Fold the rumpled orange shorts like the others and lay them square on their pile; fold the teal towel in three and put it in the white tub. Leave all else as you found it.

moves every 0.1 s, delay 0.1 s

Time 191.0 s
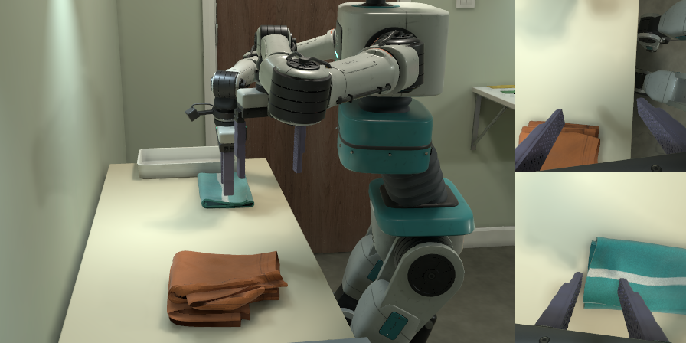C518 R479634636498599516488484598054e500566698 L503601570498600508596500529110e512544491

R500519500
R500515500
R499510500
R500505500
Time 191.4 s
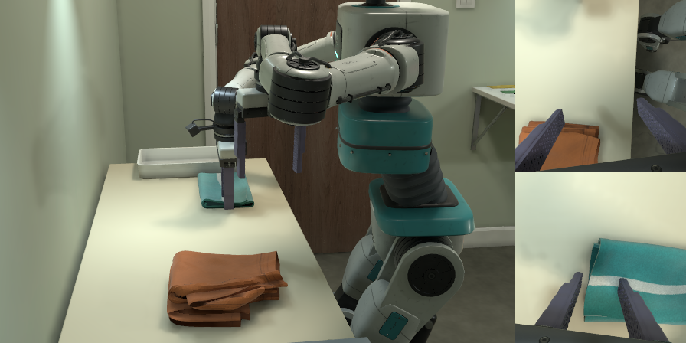C518 R478642636498599516488484598054e501569697 L503601570498600508596500529110e512544491

hold
hold
R500503501500500500490
R500502502500500500482
hold
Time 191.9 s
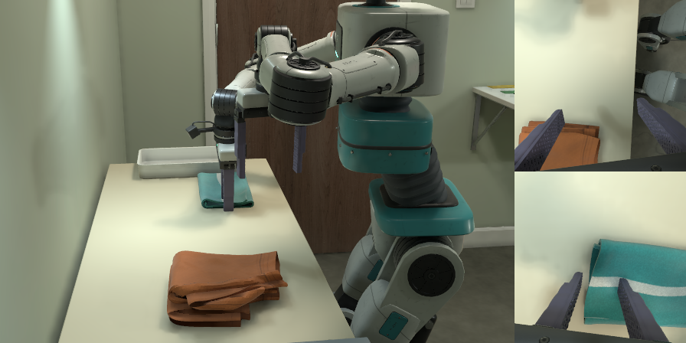C518 R478642636498599515488485598054e501569698 L503601570498600508596500529110e512544491

R500502503500500500473
R500501503 L500500500
R500502502500500500490
R500502502
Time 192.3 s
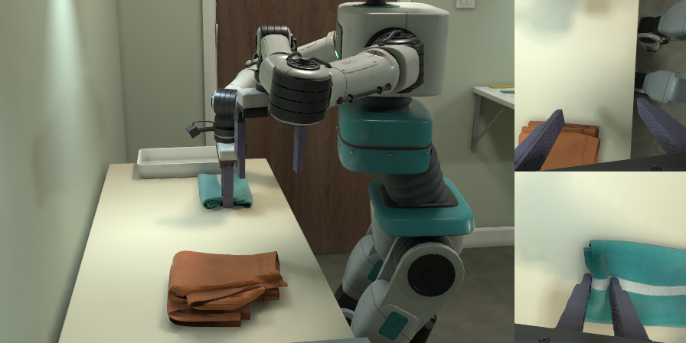C518 R478642637498599515488484598019e502568698 L503601570498600508596500529110e512544491

R500502502500500500491
R500502503
R500503503500500499494
R500503503500500499494
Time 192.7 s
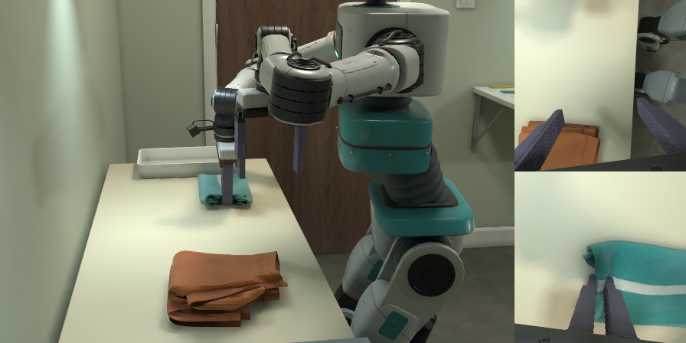C518 R478642638498599516487484598009e502568699 L503601570498600508596500529110e512544491

R500503502500500500495
R501503502500500500495
hold
hold
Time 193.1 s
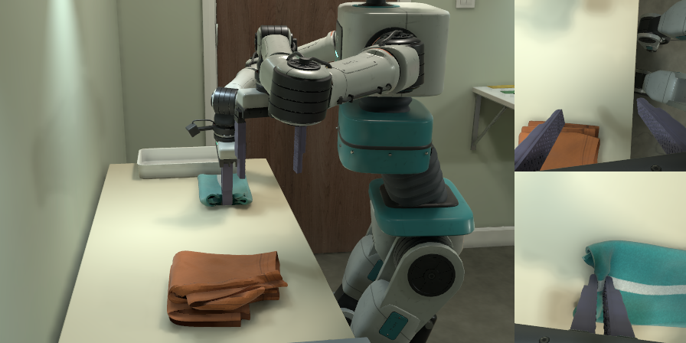C518 R478642638498599515487484598009e502568699 L503601570498600508596500529110e512544491

R500498502
R500493502
R500487502
R500481503
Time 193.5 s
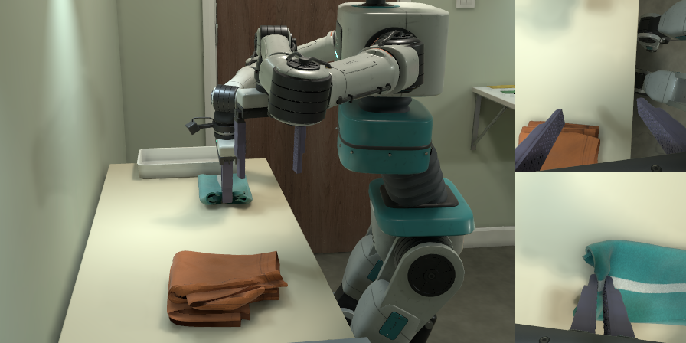C518 R478637639498599516487484598009e502567700 L503601570498600508596500529110e512544491

R499477503
R499475504
R498474506
R498475508
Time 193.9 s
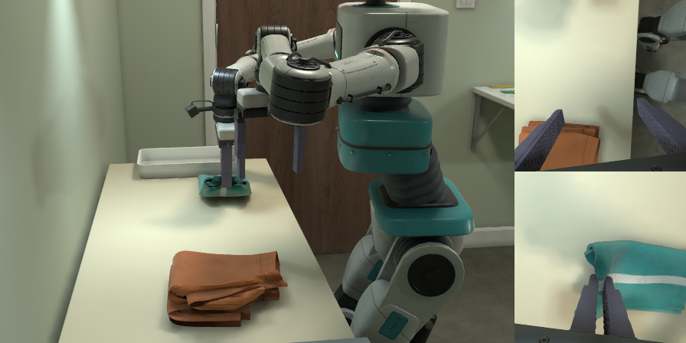C518 R477628641498599515487484598009e501562702 L503601570498600508596500529110e512544491

R498476510e500482510
R498477512500500500500e500476511
R499477512e502480512
R498477512499500499500e503485510
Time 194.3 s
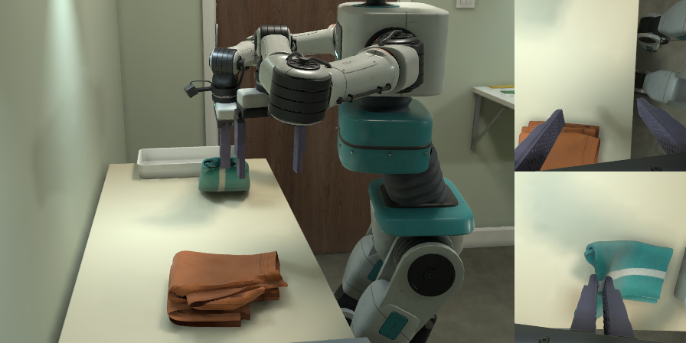C518 R477616646498599515487485598009e501553707 L503601570498600508596500529110e512544491

R497478512e503481510
R498478513e504478511
R498477512499500500500e505479511
R498477511
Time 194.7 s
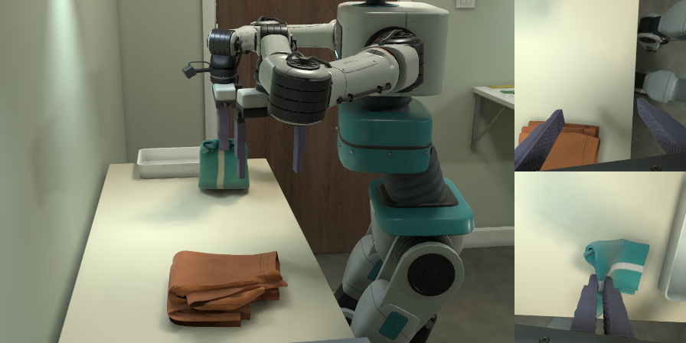C518 R476607651498599513487486598009e503544712 L503601570498600508596500529110e512544491

R497477511499499499500e506484509
R497477511498499499500e508481512
R497478512498499500500e509483512
R497478512498498500500
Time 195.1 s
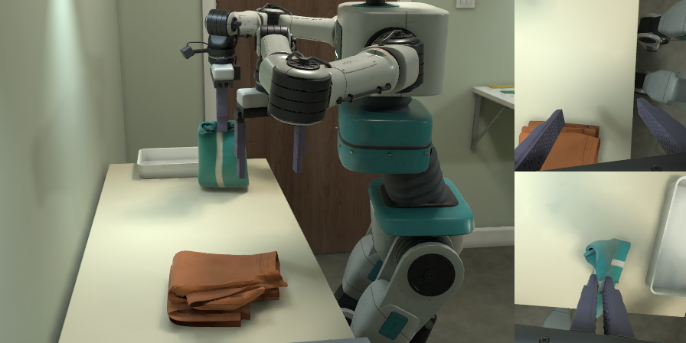C518 R475597656498599511486489598009e507537717 L503601570498600508596500529110e512543491

R497478511498497499500
R497477511497497499500
R497477511497496499500e510486510
R497477511497496499500e510481508
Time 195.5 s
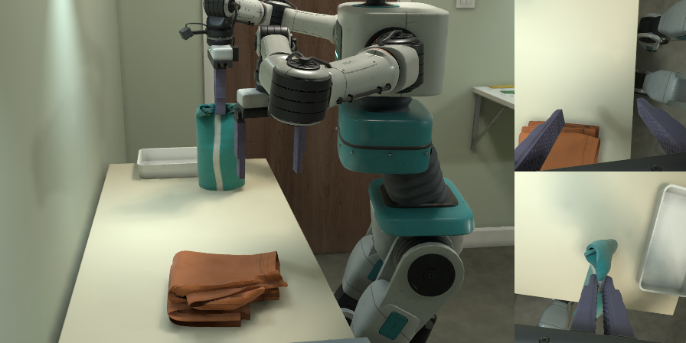C518 R473587661499600507481493598009e511532721 L503601570498600508596500529110e512544491

R496477510498494499500e508485506
R495477509498491499500e506490504
R493478508497487499500e506488503
R492479506497484499500e505486501
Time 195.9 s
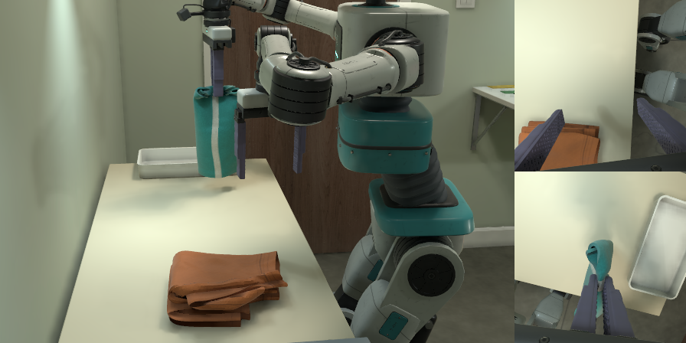C518 R471576665500600503468497595009e514526723 L503601570498600508596500529110e512544491

R493481505498484500500e503490500
R493485504499486500500e502491499
R495489503499489500500e502489498
R496492502500492500500e502490498
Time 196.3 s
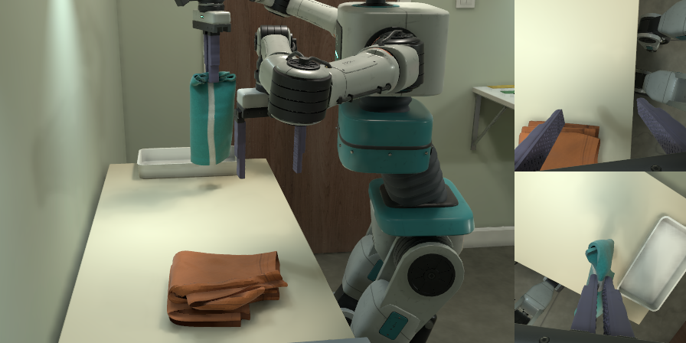C518 R468570667500600500450500586008e515521723 L503601570498600508596500529110e512544491

R498496501500495500500
hold
hold
hold
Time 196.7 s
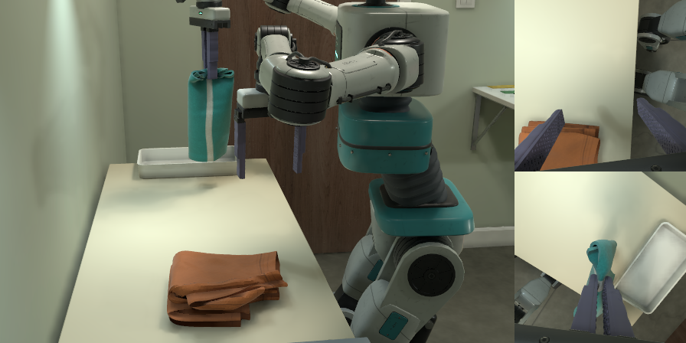C518 R468569668500600500446500584008e515520722 L503601570498600508596500529110e512544491

hold
hold
hold
hold
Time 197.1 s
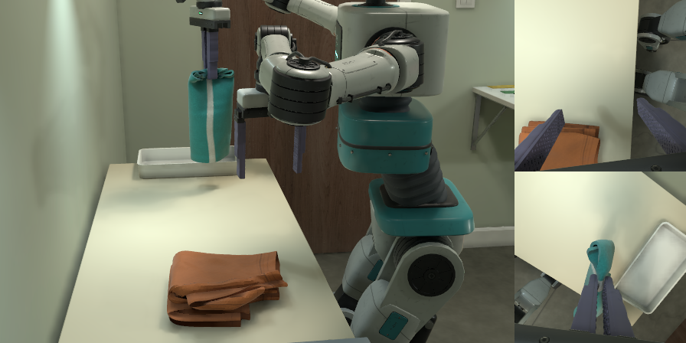C518 R468569668500600500446500584008e515520722 L503601570498600508596500529110e512544491

hold
hold
hold
hold
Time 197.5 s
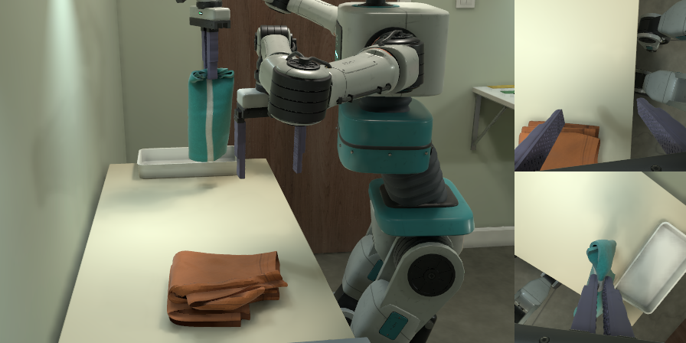C518 R468569668500600500446500584008e515520722 L503601570498600508596500529110e512544491

hold
hold
hold
hold
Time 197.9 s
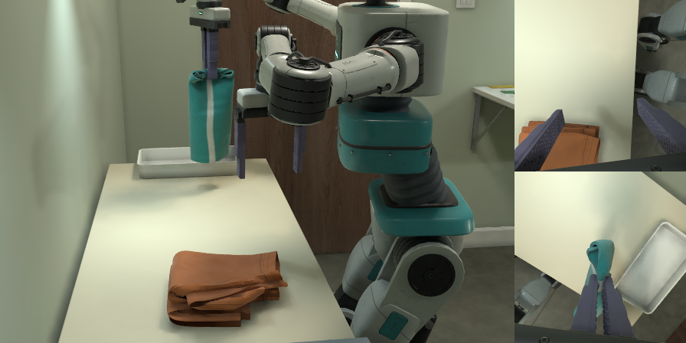C518 R468569668500600500446500584008e515520722 L503601570498600508596500529110e512544491

hold
hold
hold
hold
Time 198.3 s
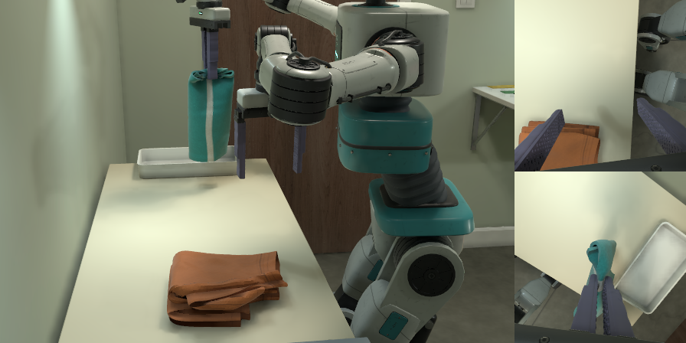C518 R468569668500600500446500584008e515520722 L503601570498600508596500529110e512544491

hold
hold
hold
hold
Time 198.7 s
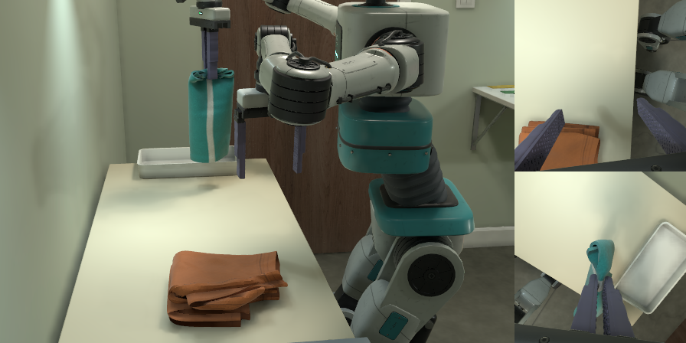C518 R468569668500600500446500584008e515520722 L503601570498600508596500529110e512544491

hold
hold
hold
hold
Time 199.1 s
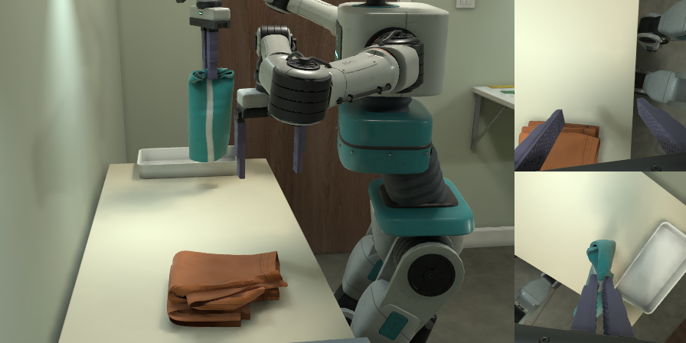C518 R468569668500600500446500584008e515520722 L503601570498600508596500529110e512544491

hold
R499500502500498500500
R497500504500497500500
R495500507501495501500
